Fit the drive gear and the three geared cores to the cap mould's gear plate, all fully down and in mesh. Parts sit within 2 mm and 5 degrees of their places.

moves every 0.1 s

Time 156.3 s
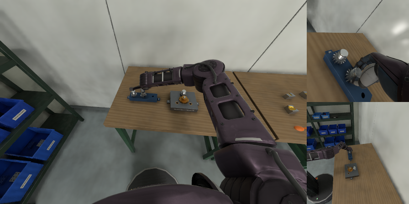C551 R484623369500600500477500597019t513523604i520555605m505554604r492535548l482534544e546553318 E492551

R499495499
R499493499t503520493i498489497
R499492500t503523491i498488496m500491496
R499492500t502520493i498489496m500493497
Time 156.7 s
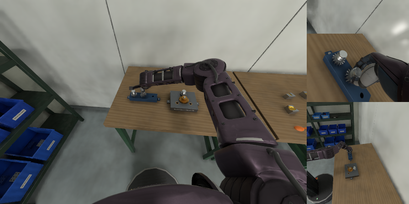C551 R484622369500600500477500597019t513523604i520556605m505555604r492536547l482535543e546552318 E492551

R500490500t503523492i498487496m500491497
R500488499t503525490i498486495m500490496
R500487499t503526489i497485495m500489495
R499488498i497485495
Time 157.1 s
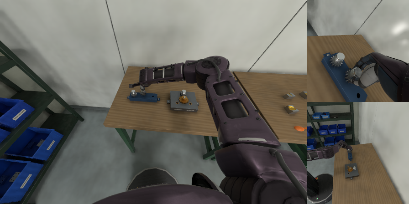C551 R484618369500600500477500597018t513524604i521556605m505554604r492536547l482535543e547550318 E492551

R499488498
R499487498
R502486498499501500500
R506486498
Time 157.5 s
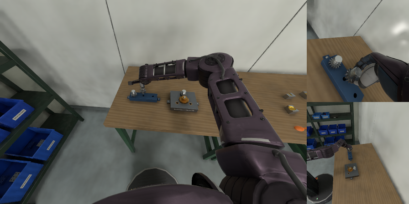C551 R484613369500600500477500597018t513524604i520556605m505554604r492536547l482535543e548547318 E492551

R510486497500501500500
R512485497
R515487495500502500500e513488497
R519488495
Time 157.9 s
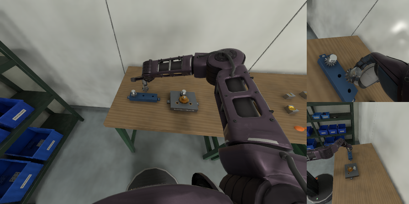C551 R489608368500600500479500598018t513524604i520556605m505554604r492536547l482535543e554543317 E492551

R523491494500502499500
R527492493500502500500
R529494492500502500500
R531495492500502500500
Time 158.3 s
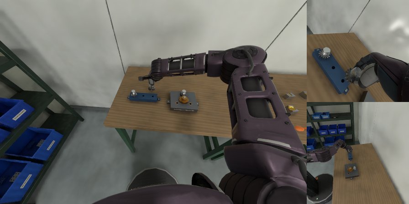C551 R500605366500600500482500598018t513524604i520556605m505554604r492536547l482535543e564541314 E492551

R533495491500503499500
R534495491500503500500e529495487
R534495491500502500500e530496485
R535496491500502500500e529497484
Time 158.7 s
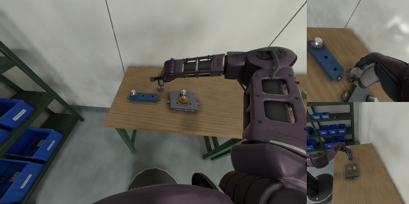C551 R514604363500600500485500599018t513524604i520556605m505554604r492536547l482535543e576540309 E492551

R535497490500503499500
R536497490500503500500
R535498490499503500500
R535499490t502525490i498484494
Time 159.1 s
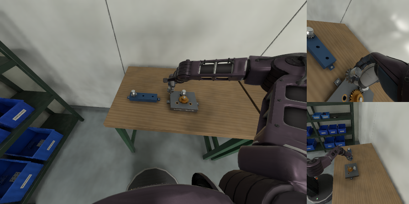C551 R528603359499600500489500599018t513524604i520556605m505554604r492536547l482535543e587540301 E492551

R535500490500502499500
R534500490500503500500e525502477
R533501491500503500500e523502477
R530502491500502500500e519503479
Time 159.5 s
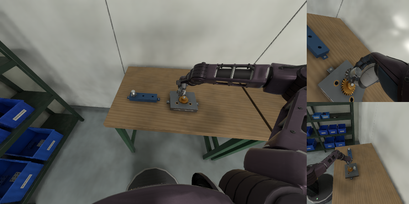C551 R542604356499600500492500600018t513524604i520556605m505554604r492536547l482535543e597542293 E492551

R529503491500502499500
R527503491500502499500
R524504492500502500500
R521506493500502500500t503524491i497485495m500490496
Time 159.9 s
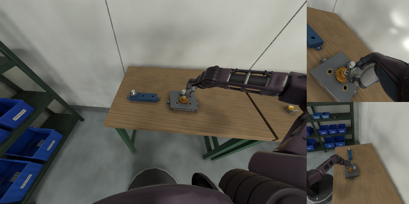C551 R554606353500600500495500600018t513524604i520556605m505554604r492536547l482535543e604544285 E492551

R517510495
R512513497500502499500
R507513498
R504510498500501500500
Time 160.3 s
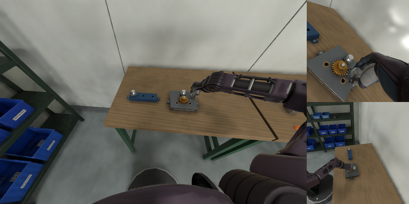C551 R560611352500600500497500600019t513524604i520556605m504554604r492536547l482535543e606547282 E492551

R502507498
R500504498
hold
hold
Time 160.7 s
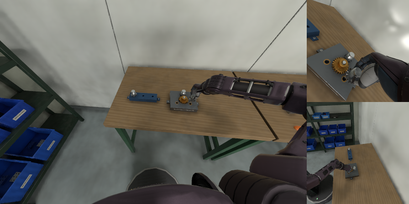C551 R560613351500600500498500600019t513524604i520556605m504554604r492536547l482535543e606548282 E492551

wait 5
R499499499
R499500499
R499501499501500500500
R499502500
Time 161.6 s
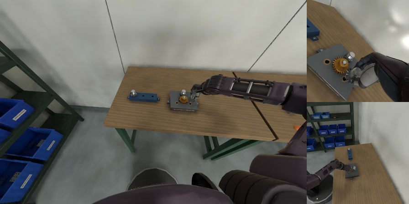C551 R560614351500600500498500600019t513524604i520556605m504554604r492536547l482535543e606548282 E492551

R499503499
R499503499
R499503499
R499504499
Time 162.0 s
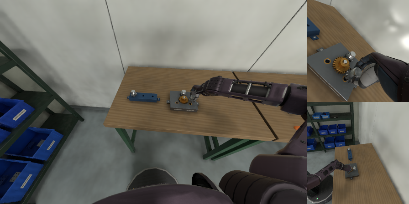C551 R560615351500600501498499600019t513524604i520556605m504554604r492536547l482535543e606548282 E492551

R499504499
R499503499501500500500e501506499
R499502500
R499502499
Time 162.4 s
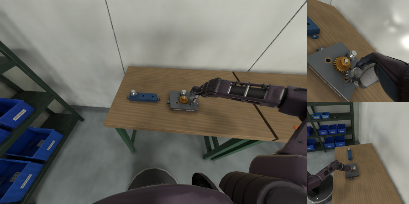C551 R560617351500600501498499600019t513524604i520556605m504554604r492536547l482535543e606550282 E492551

R499502500
R499503499
R499504499
R499499500
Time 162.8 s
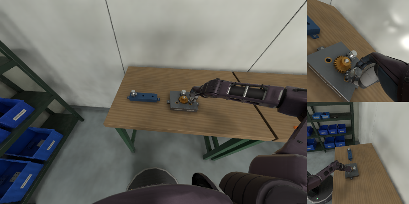C551 R560618352500600502498498600019t513524604i520556605m504554604r492536547l482535543e606551283 E492551

hold
R500499500
hold
hold
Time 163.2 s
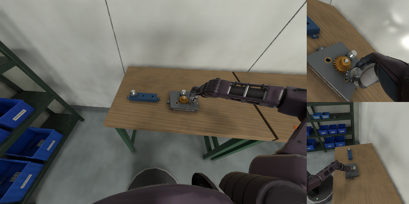C551 R560618351500600501498499600019t513524604i520556605m504554604r492536547l482535543e606550282 E492551

hold
hold
R499499499
R499499498
hold
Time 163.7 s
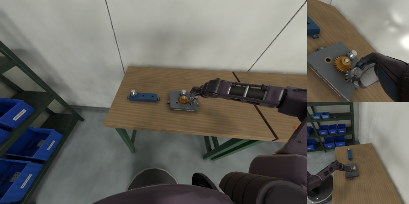C551 R560618351500600501498499600019t513524604i520556605m504554604r492536547l482535543e606550282 E492551

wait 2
R499499499
R499500499
R499501499
R499502499
R499503499
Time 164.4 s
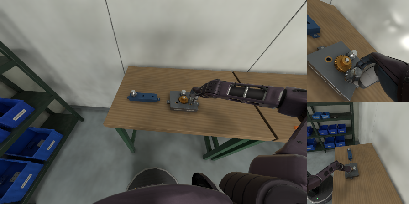C551 R560618351500600501498499600019t513524604i520556605m504554604r492536547l482535543e606551282 E492551

R499503499
R499503499
R499502499
R499502499
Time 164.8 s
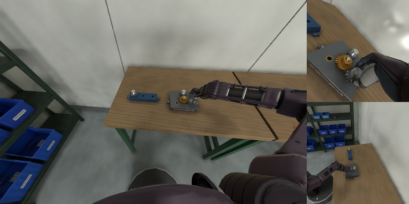C551 R560620351500600501498499600019t513524604i520556605m504554604r492536547l482535543e606551282 E492551

R499502499
R499502499
R499503499
R499503500
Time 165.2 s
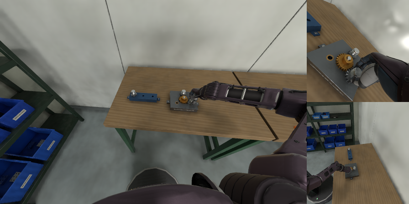C551 R560621351500600501498499600019t512524604i520556605m504554604r492536547l482535543e606552283 E492551

R499503499
R499503499
R498502499
R498501499
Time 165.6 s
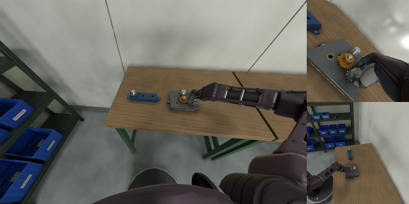C551 R560623351500600501498499600019t513524604i520556605m504554604r492536547l482535543e606552283 E492551

R499501499
R499501499
R499502499
R499503499i498484494m501489495
R499499500
